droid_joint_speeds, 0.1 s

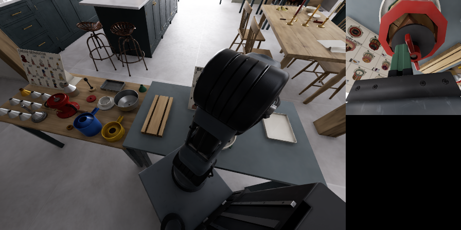R joints 76 -1 125 0 56 -81, 139 -321 1038, 0 0 -100, -8 100 0, 0. Torso joints 505. Base. Camera 0 127 1522, 48 -31 -82, -55 -84 0

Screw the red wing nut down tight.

[-0.27, -0.08, 0.08, -0.03, -0.01, 0.30, 0.57, 0.000, 0.000, 0.000, 0.00]
